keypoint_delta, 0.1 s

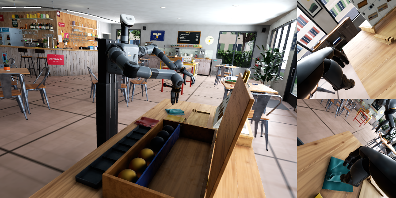R 215 398 1430, 0 100 0, 14 0 99, 25, tips 17 26 124, 25 68 125, 6 68 125, -14 68 121. L 408 308 1801, 12 99 -5, -87 13 47, 49, tips 17 -14 124, 27 -79 125, 6 -80 125, -16 -80 121. Base. Camera 495, 1 26 97, 100 -6 0

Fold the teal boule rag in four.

R510500506503500492495500508t500495500i501505500m500505500r499504500 L500500500t500500500i500500500m500501500r500500500 B500500500
